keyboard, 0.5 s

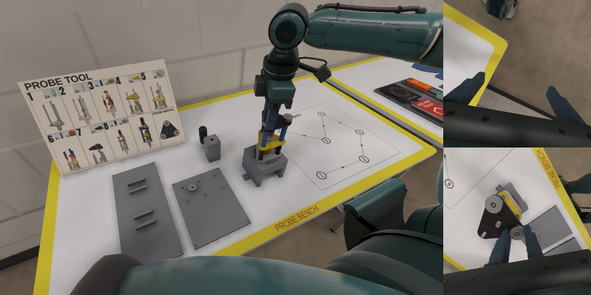R 116 318 402, -1 100 0, 1 0 -100, 25. L -433 388 -14, 0 100 0, -74 0 -68, 110. Base. Head -26 46. Camera 1355, 0 72 70, 100 0 0

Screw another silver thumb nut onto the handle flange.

R> w1 e8 x24
